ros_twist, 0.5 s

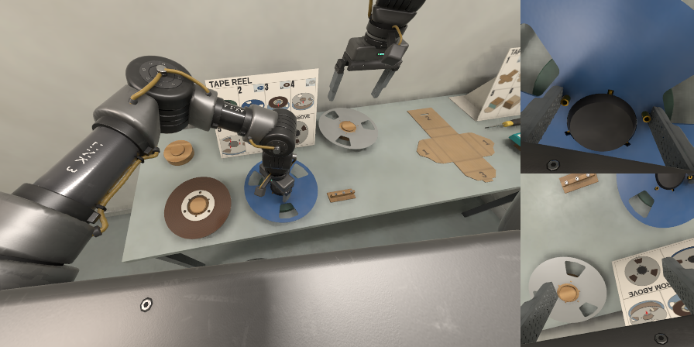R 523 -298 343, 0 0 -100, 0 100 0, 110. L 411 -94 57, 4 -5 -100, 82 57 0, 90. Base. Head -6 58. Camera 119 -8 640, 53 -6 -85, -11 -99 0

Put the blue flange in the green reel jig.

right_twist: {linear: {x: 0.000, y: 0.000, z: 0.000}, angular: {x: 0.00, y: 0.00, z: 0.00}}
right_gripper: {position: 0.110}
left_twist: {linear: {x: 0.001, y: 0.001, z: -0.014}, angular: {x: 0.00, y: 0.00, z: 0.00}}
left_gripper: {position: 0.080}
cmd_vel: {linear: {x: 0.000, y: 0.000}, angular: {z: 0.000}}
head: {pan: 0.00, tilt: 0.00}
